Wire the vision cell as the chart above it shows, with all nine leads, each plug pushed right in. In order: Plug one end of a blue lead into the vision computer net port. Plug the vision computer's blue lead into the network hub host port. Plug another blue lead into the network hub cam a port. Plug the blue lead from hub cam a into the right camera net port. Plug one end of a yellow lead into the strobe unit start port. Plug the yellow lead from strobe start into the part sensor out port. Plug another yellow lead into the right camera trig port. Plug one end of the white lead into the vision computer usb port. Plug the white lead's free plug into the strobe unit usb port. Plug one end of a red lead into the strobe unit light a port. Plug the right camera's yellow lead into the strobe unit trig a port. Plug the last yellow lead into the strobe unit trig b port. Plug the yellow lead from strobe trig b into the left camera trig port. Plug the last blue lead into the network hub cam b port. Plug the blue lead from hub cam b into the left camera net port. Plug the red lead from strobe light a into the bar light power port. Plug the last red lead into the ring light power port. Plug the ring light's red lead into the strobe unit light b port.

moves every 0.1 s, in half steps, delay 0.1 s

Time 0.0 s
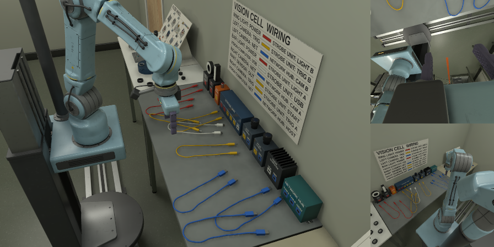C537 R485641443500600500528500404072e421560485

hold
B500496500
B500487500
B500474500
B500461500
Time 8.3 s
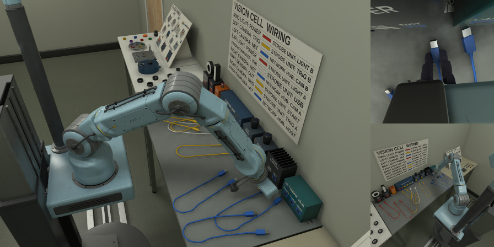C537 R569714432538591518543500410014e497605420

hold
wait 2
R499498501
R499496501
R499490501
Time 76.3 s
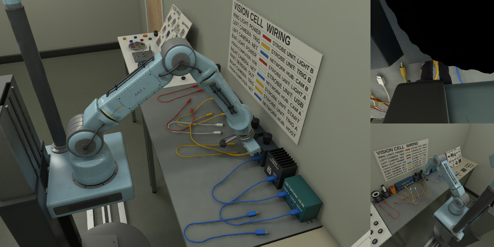C537 R564708474531594509529500404010e494598465

R514500503
R517500503
R514500503
R513500501
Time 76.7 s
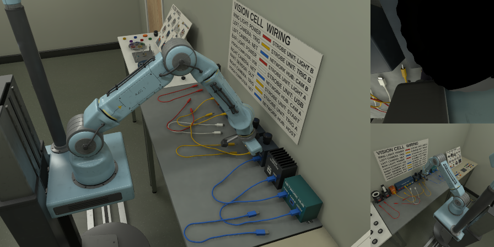C537 R565708475531595509529500404010e495599467

hold
hold
R510500501
R507500501
R504500499
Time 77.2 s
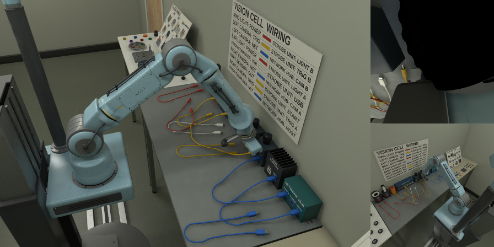C537 R565708475531595509529500404010e494599467

R501500499
hold
hold
hold
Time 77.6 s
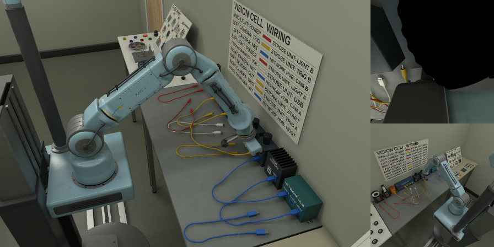C537 R565708475532594509529499404010e494599466

R501500499500500500515
R503500500500500500507
hold
hold
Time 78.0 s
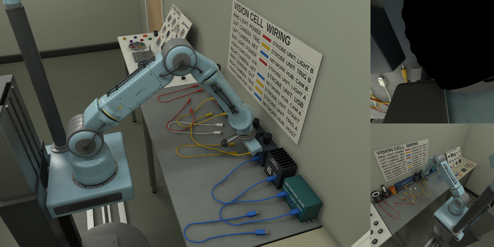C537 R565708475532594509530500404017e494599466

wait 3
R499496499
R497490497
R494482497
R490476499
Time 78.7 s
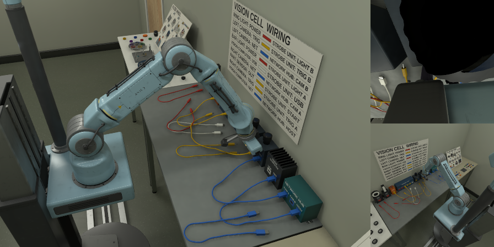C537 R565707475532594509530500404017e494599466

R483476508500502500500
R477482522501506499505
R469490539500508497500
R462498546500510497503
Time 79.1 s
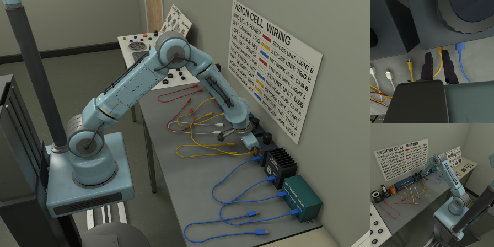C537 R560702479533594508526500403022e489593470

R457502556500512497500
R456504558500514497500
R453504561500514497500
R454502559500512497503
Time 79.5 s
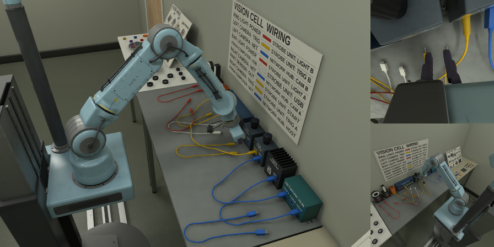C537 R552702490536593506518499402020e483592479

R454502559500512497500
R456502558500514497500
R456502558500514497500
R460504556501512496500
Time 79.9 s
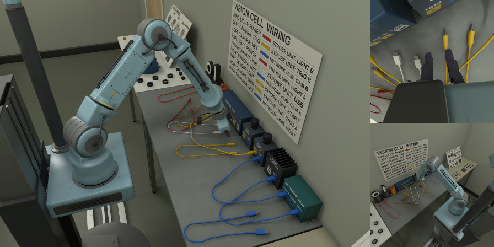C537 R541703504539592502506499400023e471592497

R466510548501508499500
R471516537500504500505
R479516527
R484516521
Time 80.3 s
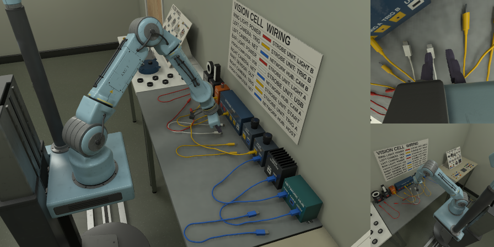C537 R535705512540592501502500400028e465593505

R490512513500500500497
R493508510
hold
hold
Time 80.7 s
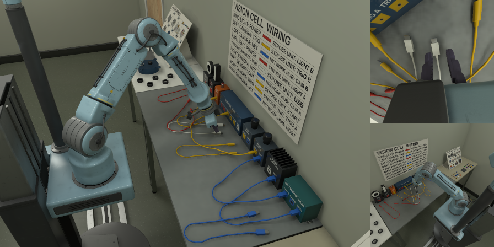C537 R533707515540592501502500400025e464595508

hold
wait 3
R500504503
R500508503
R500514503500502500500
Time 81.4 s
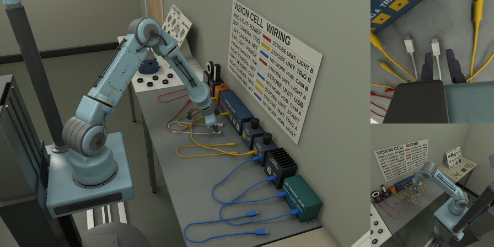C537 R533708515540592501502500400025e464595508

R503518500
R503520503
R503518500
R500514500
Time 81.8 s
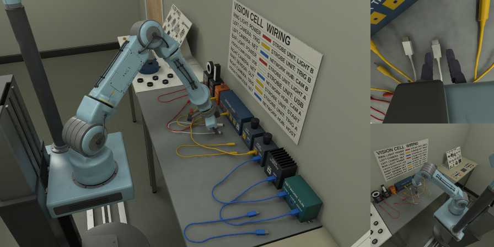C537 R533712516540592500502500400025e467599509

R500510500
R500506500
hold
hold
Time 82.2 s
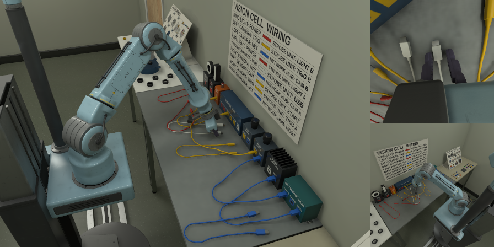C537 R534714516540592500502500400025e467599509

R500502500500500500475
hold
hold
hold
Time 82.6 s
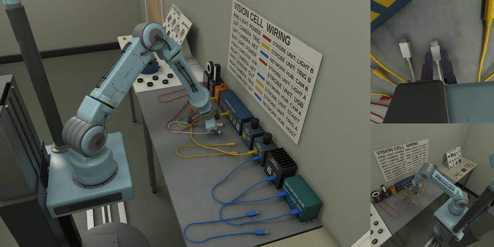C537 R534714516540592500501500400016e468600509

hold
hold
hold
hold
R499496499
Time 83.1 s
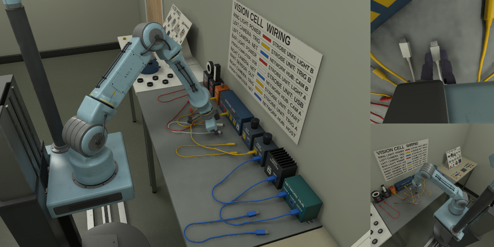C537 R534714516540592500502500400015e468600509

R500492497
R500484497
R500478494
R501470490
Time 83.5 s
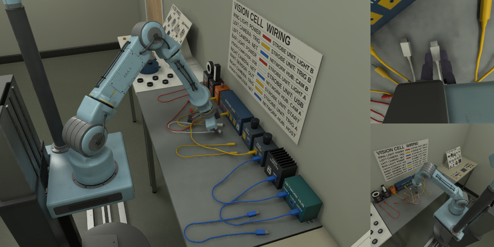C537 R533711515540592500502500400015e466597508

R504466484
R507466473500502500500
R512470460500504500500
R516482451500506500500
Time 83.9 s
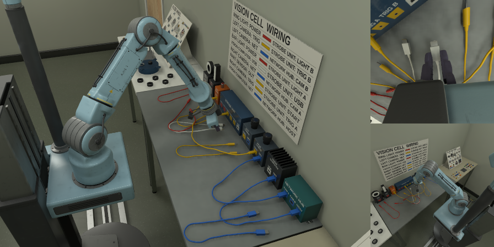C537 R535704509540592500500500400015e465592504

R517490444500510500500
R517496441500510500500
R516496439500508500500
R516498439500508500500
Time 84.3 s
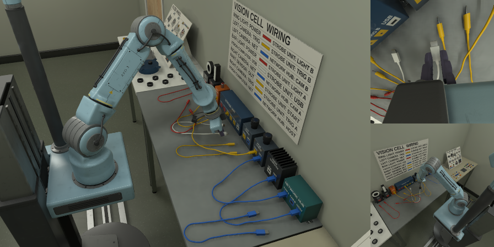C537 R538702498540592498494500400015e468590498

R515498438500510500500
R516498439500510500500
R517498438500508500500
R519498439500508500500
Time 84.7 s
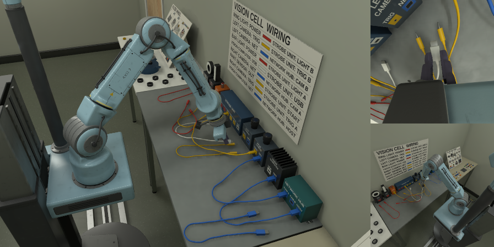C537 R541702485540592495487500401015e473589490

R519498439500508500500
R519500439500510500500
R522502439500510500500
R526502441500502500500
